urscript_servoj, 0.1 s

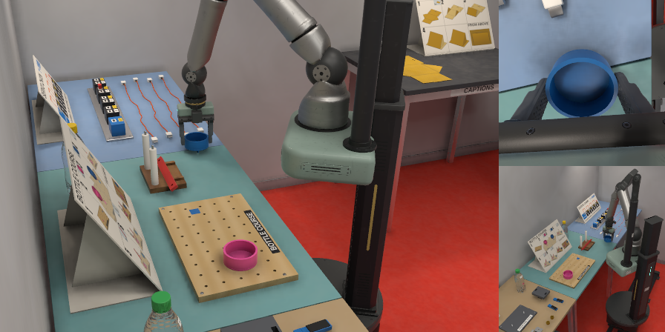R joints 12 39 4 125 -8 16 68, 439 -60 752, 0 0 -100, -93 -36 0, 77. Torso joints 488. Base. Camera -13 1596 1546, 15 -88 -46, -98 -17 1
servoj([0.2079, 0.6779, 0.0665, 2.1829, -0.1463, 0.2863, 1.1828])
rq_move(77)
set_torso([0.488])
set_base([0.000, 0.000, 0.0000])

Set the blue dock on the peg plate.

servoj([0.2074, 0.6635, 0.0684, 2.1887, -0.1439, 0.2942, 1.1828])
rq_move(100)
set_base([0.000, 0.000, -0.0001])
